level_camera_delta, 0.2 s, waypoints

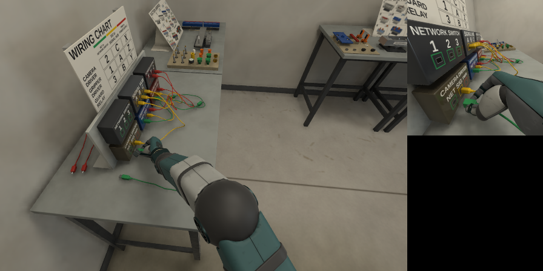R -259 646 483, -74 65 16, 19 -2 98, 2, tips 15 35 124, 16 59 125, 7 45 63. Base. Head 53 49. Camera 698, 0 75 66, 100 0 0

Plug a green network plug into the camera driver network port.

R494502501500500500498t505537481i508464479m500500500 B500500500
